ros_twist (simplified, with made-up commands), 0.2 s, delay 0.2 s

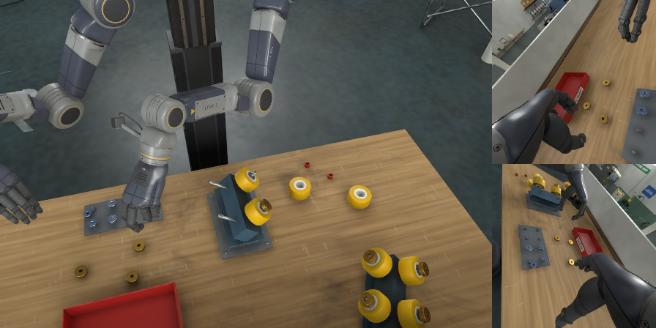R 389 -492 153, 0 0 -100, 71 70 0, 96, tips 15 -12 123, 21 106 124, 4 106 125, -13 107 122, -28 104 102. L 490 -220 144, 2 -2 -100, -79 61 -3, 47, tips 15 -16 124, 24 -78 126, 6 -78 125, -10 -40 66, -21 -39 60. Base. Camera 1010 -122 870, -63 16 -76, 25 97 0

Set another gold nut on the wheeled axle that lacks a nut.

right_twist: {linear: {x: 0.000, y: 0.000, z: 0.000}, angular: {x: 0.00, y: 0.00, z: 0.00}}
right_gripper: {position: 0.096}
right_thumb: {thumb_x: 0.000, thumb_y: 0.000, thumb_z: 0.000}
right_index: {index_x: 0.000, index_y: 0.000, index_z: 0.000}
right_middle: {middle_x: 0.000, middle_y: 0.000, middle_z: 0.000}
right_ring: {ring_x: 0.000, ring_y: 0.000, ring_z: 0.000}
right_little: {little_x: 0.000, little_y: 0.000, little_z: 0.000}
left_twist: {linear: {x: -0.003, y: -0.049, z: -0.132}, angular: {x: -0.01, y: 0.01, z: 0.02}}
left_gripper: {position: 0.047}
left_thumb: {thumb_x: 0.000, thumb_y: 0.000, thumb_z: 0.000}
left_index: {index_x: 0.000, index_y: 0.000, index_z: 0.000}
left_middle: {middle_x: 0.000, middle_y: 0.000, middle_z: 0.000}
left_ring: {ring_x: 0.000, ring_y: 0.000, ring_z: 0.000}
left_little: {little_x: 0.000, little_y: 0.000, little_z: 0.000}
cmd_vel: {linear: {x: 0.000, y: 0.000}, angular: {z: 0.00}}
